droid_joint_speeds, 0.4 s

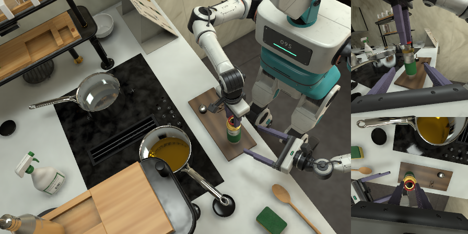R joints 118 4 -98 68 -62 95 -101, 474 16 197, 0 0 -100, -26 -96 0, 38. L joints 63 67 -79 105 -17 42 -95, 460 104 112, 16 -97 -17, -99 -17 0, 100. Torso joints 355. Base. Camera 885 374 1281, -23 -43 -87, -68 71 -17

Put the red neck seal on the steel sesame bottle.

[-0.02, 0.01, -0.01, 0.03, -0.02, -0.03, 0.01, 1.00, 0.00, 0.00, 0.00, 0.00, 0.00, 0.00, 0.00, 0.22, 0.000, 0.000, 0.000, 0.000]
